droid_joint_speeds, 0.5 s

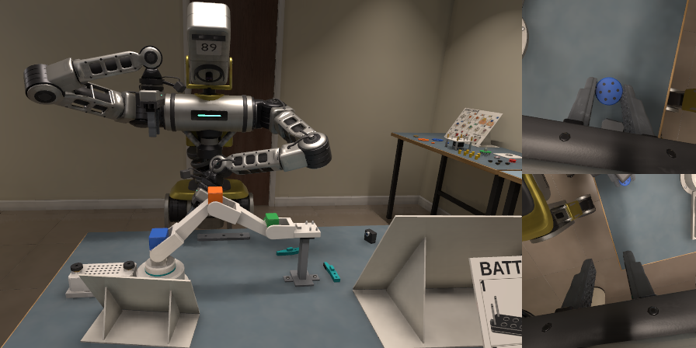R joints 113 49 -65 140 -47 104 13, 208 -161 327, 0 0 -100, 100 -6 0, 35. L joints 79 18 -113 128 34 -56 -143, 276 -73 55, 22 -53 -82, -97 -5 -23, 31. Torso joints 472. Base. Camera 1268 3 513, -95 14 -28, 14 99 4

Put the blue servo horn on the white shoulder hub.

[-0.01, 0.00, 0.00, 0.01, -0.01, -0.01, 0.00, 0.68, -0.12, -0.19, -0.33, -0.16, -1.45, -0.62, -0.05, 1.00, 0.003, 0.000, 0.000, 0.000]
